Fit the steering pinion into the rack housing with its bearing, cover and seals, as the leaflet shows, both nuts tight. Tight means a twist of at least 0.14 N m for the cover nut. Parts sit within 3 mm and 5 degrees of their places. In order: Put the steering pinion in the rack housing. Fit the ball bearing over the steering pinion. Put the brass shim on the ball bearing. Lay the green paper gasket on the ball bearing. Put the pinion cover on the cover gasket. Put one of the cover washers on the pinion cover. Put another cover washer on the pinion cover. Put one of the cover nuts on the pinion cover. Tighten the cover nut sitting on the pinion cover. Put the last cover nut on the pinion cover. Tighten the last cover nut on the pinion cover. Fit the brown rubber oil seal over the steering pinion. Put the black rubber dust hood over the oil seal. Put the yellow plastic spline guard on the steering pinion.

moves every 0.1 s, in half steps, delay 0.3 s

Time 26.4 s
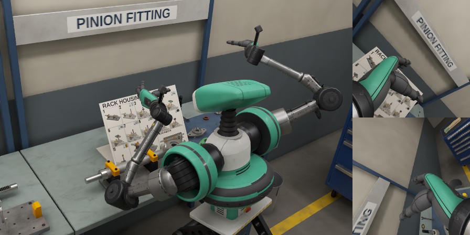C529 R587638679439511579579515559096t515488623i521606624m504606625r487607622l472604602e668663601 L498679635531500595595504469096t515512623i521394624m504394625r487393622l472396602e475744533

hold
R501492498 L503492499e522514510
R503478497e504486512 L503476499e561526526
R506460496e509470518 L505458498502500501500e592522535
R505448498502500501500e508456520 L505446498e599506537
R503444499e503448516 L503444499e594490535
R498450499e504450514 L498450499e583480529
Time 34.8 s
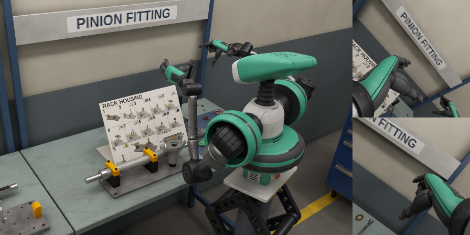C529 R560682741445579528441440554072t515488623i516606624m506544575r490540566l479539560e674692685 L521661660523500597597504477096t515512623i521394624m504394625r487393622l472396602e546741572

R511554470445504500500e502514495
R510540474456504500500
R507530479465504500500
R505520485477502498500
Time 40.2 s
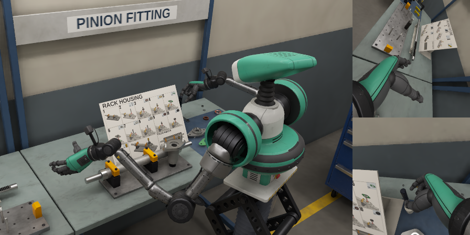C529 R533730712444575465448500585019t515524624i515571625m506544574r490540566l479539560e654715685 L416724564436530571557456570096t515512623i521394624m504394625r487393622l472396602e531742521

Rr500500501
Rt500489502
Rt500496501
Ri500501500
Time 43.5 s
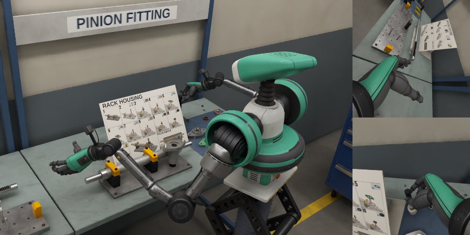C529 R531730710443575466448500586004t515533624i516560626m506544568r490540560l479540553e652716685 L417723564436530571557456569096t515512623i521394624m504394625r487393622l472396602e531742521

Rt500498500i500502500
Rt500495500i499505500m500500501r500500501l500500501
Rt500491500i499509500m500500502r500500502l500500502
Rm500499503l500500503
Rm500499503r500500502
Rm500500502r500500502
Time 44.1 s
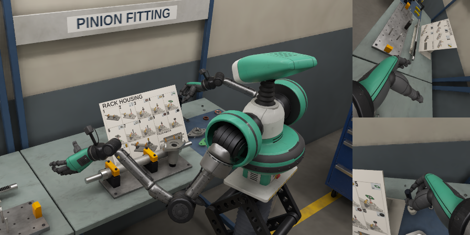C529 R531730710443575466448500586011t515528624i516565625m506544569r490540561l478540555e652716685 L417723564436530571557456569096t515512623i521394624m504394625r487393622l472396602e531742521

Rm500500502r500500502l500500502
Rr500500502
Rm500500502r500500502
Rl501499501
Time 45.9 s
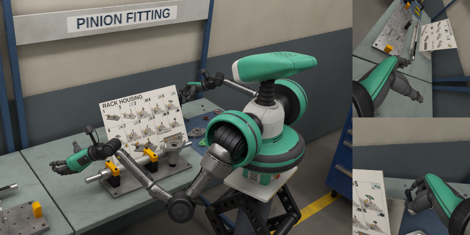C529 R531730710443575466448500586021t515522624i515572626m507543574r490540566l479539560e652716685 L417723564436530571557456569096t515512623i521394624m504394625r487393622l472396602e531742521

Rt500496501m500500501r500500501l500500501
Rt500497501
Ri500501500
hold
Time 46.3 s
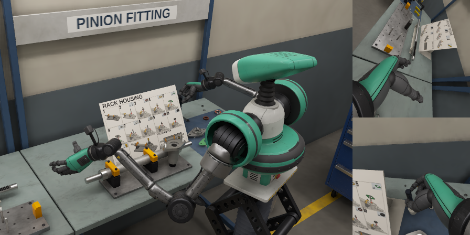C529 R531730710443575466448500586016t515526624i515568625m507544574r490540566l478539560e651716685 L417723564436530571557456569096t515512623i521394624m504394625r487393622l472396602e531742521

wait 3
Rt500505500i500496500
hold
Rt500505500i500496500
Rt500504500i500496500
Rt500504500i500496500
Rt500504500i500496500
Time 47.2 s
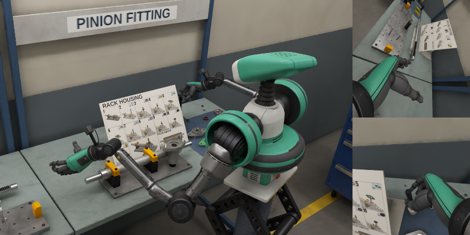C529 R531730710443575466448500586013t515527624i515567625m507543574r490540566l479539560e651716685 L417723564436530571557456569096t515512623i521394624m504394625r487393622l472396602e531742521

Rt500504500i500496500
Rt500504500i501496500
Rt500502499i500498499
Rt500508497i501492497m500500498r500500498l500500498
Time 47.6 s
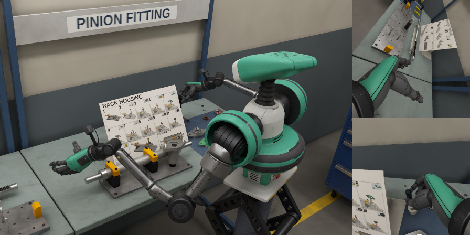C529 R531730710443575466448500586007t515531624i515563625m507543574r490540566l479539560e651716685 L417723564436530571557456569096t515512623i521394624m504394625r487393622l472396602e531742521

Rt501515495i502486495m500500497r500500497l501500497
Rt502517494i503484494
Rm500500497r500500497l501501497
Rm500500497r500500497
Ri502485495m500500497l500500498
Rm500500497r500500497l500500498
hold
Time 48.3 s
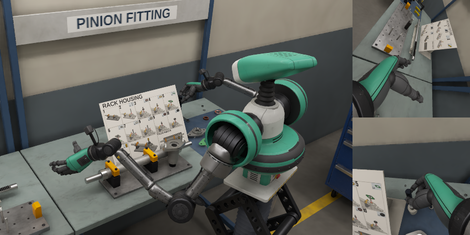C529 R531730710443575466448500586003t515534624i516561625m507543571r490540563l479539557e651716685 L417723564436530571557456569096t515512623i521394624m504394625r487393622l472396602e531742521

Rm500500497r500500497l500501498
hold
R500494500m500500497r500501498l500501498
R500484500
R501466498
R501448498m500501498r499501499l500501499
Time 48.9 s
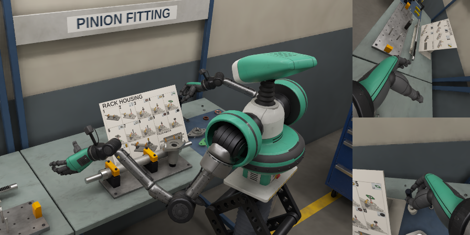C529 R531730710443575466448500586003t515534624i515561625m507544566r491540558l479540553e651716685 L417723564436530571557456570096t515512623i521394624m504394625r487393622l472396602e531742521

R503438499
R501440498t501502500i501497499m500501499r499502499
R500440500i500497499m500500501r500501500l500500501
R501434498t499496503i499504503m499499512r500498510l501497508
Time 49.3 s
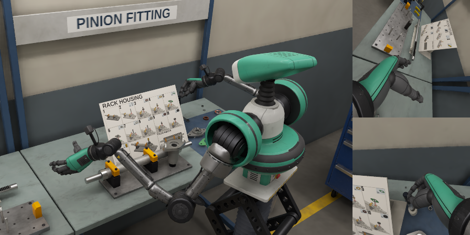C529 R531723710443575466448500586000t515542621i517553623m507544563r490541557l478541552e651715686 L417723564436530571557456569096t515512623i521394624m504394625r487393622l472396602e531742521

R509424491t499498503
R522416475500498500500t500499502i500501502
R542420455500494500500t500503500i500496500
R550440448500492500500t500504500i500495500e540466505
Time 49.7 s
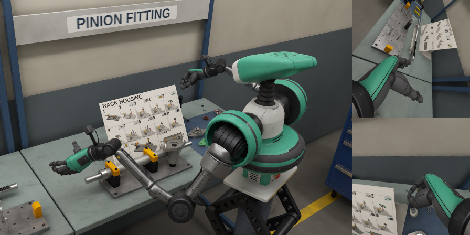C529 R531710710443575466448500586000t515540623i516555624m506543569r490540561l479540555e648711688 L417723564436530571557456570096t515512623i521394624m504394625r487393622l472396602e531742521

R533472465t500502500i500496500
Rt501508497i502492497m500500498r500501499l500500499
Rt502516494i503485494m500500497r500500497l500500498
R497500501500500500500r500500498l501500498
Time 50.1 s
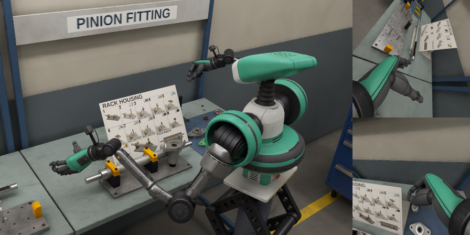C529 R539696701444575464446499584000t515541625i516554626m506544574r490540566l479539559e651706690 L417723564436530571557456569096t515512623i521394624m504394625r487393622l472396602e531742521

R505518513t501511496i501490496r500500498
R515548535500502500500t500497499i499503499m500500501r500500501l501500500
R523576556t500483500i498515500m500500502r500500502l500500502
R525590566500504500500t500480500i498518500m500500503
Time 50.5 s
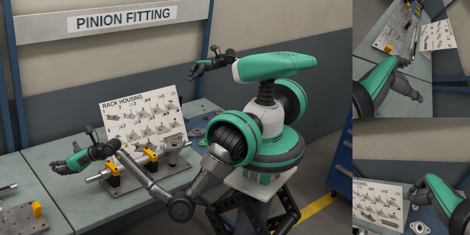C529 R539696701444575464445500584000t515543624i518552626m506544572r490540564l479539558e653705690 L417723564436530571557456570096t515512623i521394624m504394625r487393622l472396602e531742521

R520596564500504500500
R507596553500504500500t500492500
R486580527
R463554494500502500500
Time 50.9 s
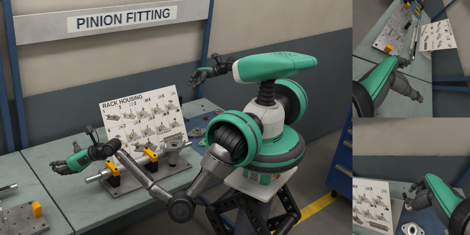C529 R543711712444575465447500585013t515527624i516567625m506544574r490540566l479539559e660706687 L417723564436530571557456569096t515512623i521394624m504394625r487393622l472396602e531742521

R463528481
R478510486t500501500
hold
hold
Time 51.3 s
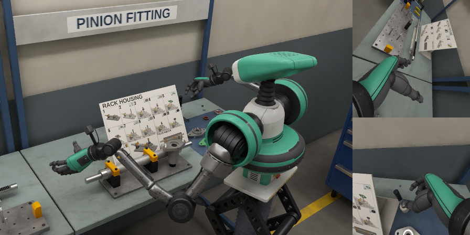C529 R540726716443575465448500585019t515523624i515571625m506544575r490540566l479539559e659712685 L417723564436530571557456570096t515512623i521394624m504394625r487393622l472396602e531742521

hold
hold
hold
hold
